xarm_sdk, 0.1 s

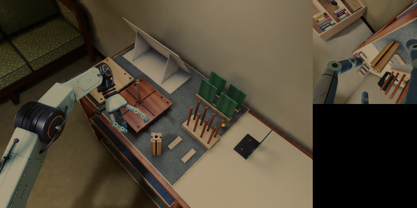R 545 112 1024, -16 -81 -57, 94 6 -35, 118, tips 0 -14 145, 81 47 141, -81 47 140. Base. Camera 323 -294 1876, 38 40 -83, 73 -69 0
arm.set_servo_cartesian([545.2, 112.1, 1024.4, -148.5, 48.3, 118.3])
arm.set_gripper_position(707)
arm.move_thumb(0.0, -14.2, 145.4)
arm.move_index(80.7, 46.9, 140.6)
arm.move_middle(-81.3, 46.9, 140.4)
base.move(0.0, 0.0, 0.0)

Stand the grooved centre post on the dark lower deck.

arm.set_servo_cartesian([551.4, 95.8, 1029.9, -161.6, 42.2, 98.4])
arm.move_thumb(0.0, -14.3, 145.5)
arm.move_index(80.7, 46.8, 140.5)
arm.move_middle(-81.2, 47.4, 140.2)
base.move(0.2, 0.1, 0.0)
